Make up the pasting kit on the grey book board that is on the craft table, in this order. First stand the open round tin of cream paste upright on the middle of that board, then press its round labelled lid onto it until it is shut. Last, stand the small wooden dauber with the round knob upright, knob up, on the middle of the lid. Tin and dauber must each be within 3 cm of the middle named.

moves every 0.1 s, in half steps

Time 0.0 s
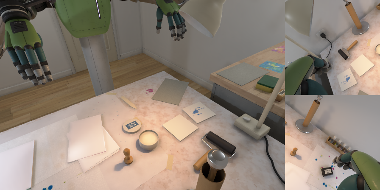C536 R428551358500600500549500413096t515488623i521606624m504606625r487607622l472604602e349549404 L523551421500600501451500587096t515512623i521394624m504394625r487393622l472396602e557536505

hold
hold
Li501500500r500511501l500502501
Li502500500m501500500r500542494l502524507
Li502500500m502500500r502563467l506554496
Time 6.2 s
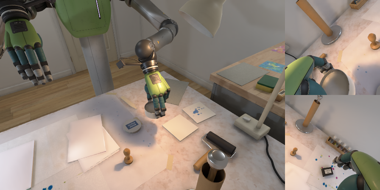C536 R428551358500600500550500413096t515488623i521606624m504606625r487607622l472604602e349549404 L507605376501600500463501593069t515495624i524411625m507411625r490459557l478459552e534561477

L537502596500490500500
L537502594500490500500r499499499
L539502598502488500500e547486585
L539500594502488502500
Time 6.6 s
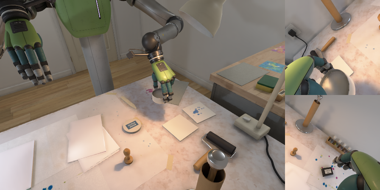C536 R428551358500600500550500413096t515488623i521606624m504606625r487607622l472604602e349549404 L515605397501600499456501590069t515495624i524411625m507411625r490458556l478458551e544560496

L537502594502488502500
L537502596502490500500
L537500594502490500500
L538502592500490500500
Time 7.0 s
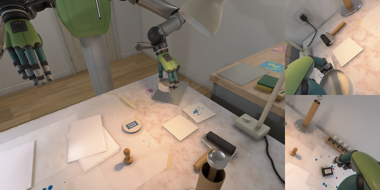C536 R428551358500600500549500413096t515488623i521606624m504606625r487607622l472604602e349549404 L524605417500600500449500586069t515495624i524411625m507411625r490458556l478458551e552554515

L536512590500490500500
L534524588502490500500
L527540566502492500500
L521554549500494500500e504480533
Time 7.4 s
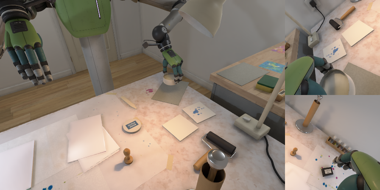C536 R428551358500600500550500413096t515488623i521606624m504606625r487607622l472604602e349549404 L530609434500600500443500582069t515495624i524411625m507411625r490458556l478458551e555545531

L512558530500496500500
L508556517
L505550509t502482499r500499500
L503540506
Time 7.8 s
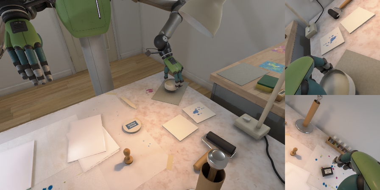C536 R428551358500600500549500413096t515488623i521606624m504606625r487607622l472604602e349549404 L533622440500600500441500581069t515495624i524411625m507411625r490458556l478458551e554546534

L499530504
L502520502
L500510500
L500502500
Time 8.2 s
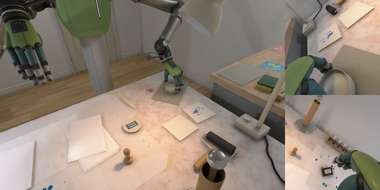C536 R428551358500600500549500413096t515488623i521606624m504606625r487607622l472604602e349549404 L533627441500600500441500581069t516495624i524411625m507411625r490457556l478458551e553548534

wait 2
L500500500
L500502500
L500506500
L500500500
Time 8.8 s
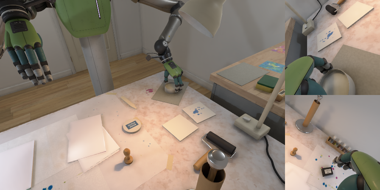C536 R428551358500600500549500413096t515488623i521606624m504606625r487607622l472604602e349549404 L533628441500600500441500581069t516495624i524411625m507412625r490457556l478458551e553549534

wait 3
Lt500482499
hold
Lt499484499i499509500m500508499
L500498500t500493500i500504500m500504500
Lt501500500i500499500m500499500
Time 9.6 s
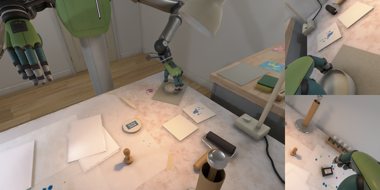C536 R428551358500600500549500413096t515488623i521606624m504606625r487607622l472604602e349549404 L533627441500600500441500581069t516495624i524411625m507412625r490457556l478458551e553548534

L500496500t501501500
Lt500501500i500498500m500498500
Lt500502500i500498500m500498500
Lt500503500i500496500m500496500
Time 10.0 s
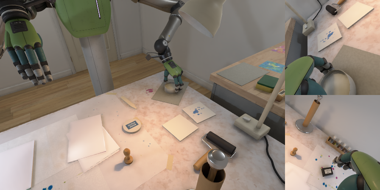C536 R428551358500600500549500413096t515488623i521606624m504606625r487607622l472604602e349549404 L533627441500600500441500581074t516498624i524409625m507409625r490457556l478458551e553548534

L500488500t499509500i500492500m500491500r500501502l500501504
L498470498t499512499i500488499m500487500r500502506l500501503
L491452489500502500500t499511499i500490499m500489500r500501504l501502505
L483438479500504500500l500500503
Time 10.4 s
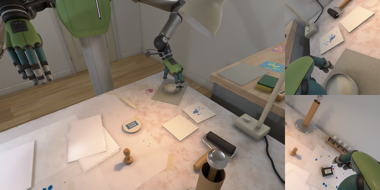C536 R428551358500600500549500413096t515488623i521606624m504606625r487607622l472604602e349549404 L533622440500600500441500581096t515509624i524397625m507398625r490459560l478459554e554546534

L467440461500506500500r500500502l500499503
L453452443500508500500l500500502
L443470428500510500500r500500502
L440488423500512500500r500500502
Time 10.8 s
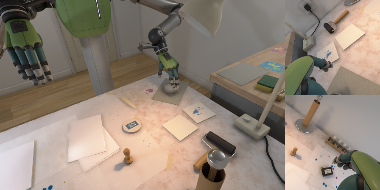C536 R428551358500600500549500413096t515488623i521606624m504606625r487607622l472604602e349549404 L523610428500600500446500584096t515513623i524394624m507394625r490459563l478460558e552552524

L438498423500512500500r500500502l501500501e471550417
L436500420500514500500r500500502
L436500420500514500500
L434500420500512500500r500501501l500501501
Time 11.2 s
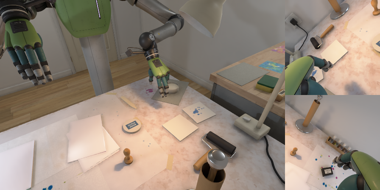C536 R428551358500600500549500413096t515488623i521606624m504606625r487607622l472604602e349549404 L509610411500600500455500589096t515513623i524394624m507394625r490459565l479460559e545563506

L434500420498512500500r500501501
L438500421498512500500
L436502420498512500500e455512419
L436504420498512500500
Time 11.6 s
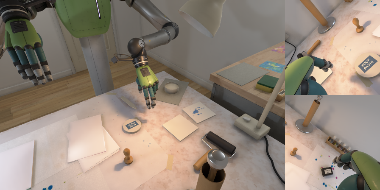C536 R428551358500600500549500413096t515488623i521606624m504606625r487607622l472604602e349549404 L495610393500600500463500593096t515513623i524394624m507394625r490460566l478461559e535567488

L441516427498512500500
L448530436498510500500
L459542450500508500500
L471548464500506500500
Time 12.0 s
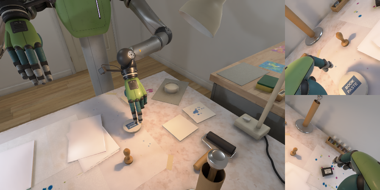C536 R428551358500600500549500413096t515488623i521606624m504606625r487607622l472604602e349549404 L484616379500600500471500596096t515513623i524394624m507394625r490460566l478461559e524570475

L485546480
L491540491
L497526495
L500510498498500500500
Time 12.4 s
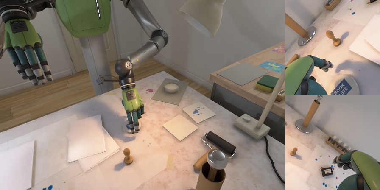C536 R428551358500600500549500413096t515488623i521606624m504606625r487607622l472604602e349549404 L481624376500600500472501596096t515513623i524394624m507394625r490460566l478461559e520572473

L500502500
hold
Lt500494502i500501501m500501500
L502504500i500505501m500505500
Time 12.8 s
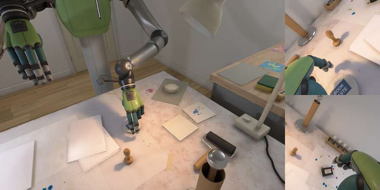C536 R428551358500600500549500413096t515488623i521606624m504606625r487607622l472604602e349549404 L481625376501600499472501596096t515513623i524395624m507394625r490460566l478461559e520572474

L500508500i500504501m500501500
L500510502t500493501m500501500r500500499
L500510502t499500500r500500501
L500508500t500497500i500503500m500504500r500500499e502496498
